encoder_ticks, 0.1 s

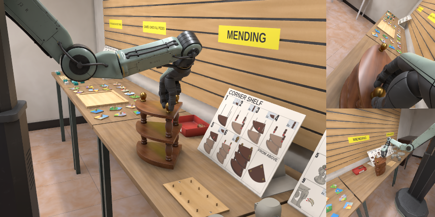R joints 85 32 71 38 -102 -84, 251 -551 250, 0 0 -100, 99 13 0, 19, tips 19 37 148, 31 75 150, 8 76 149, -13 51 67. Torso joints 808. Base. Camera -854 -305 576, 94 -19 -29, -20 -98 0
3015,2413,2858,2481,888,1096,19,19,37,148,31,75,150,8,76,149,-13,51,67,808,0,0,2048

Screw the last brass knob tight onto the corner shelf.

3017,2376,2920,2472,927,1190,4,21,53,143,29,66,147,8,68,146,-13,51,68,808,0,0,2048
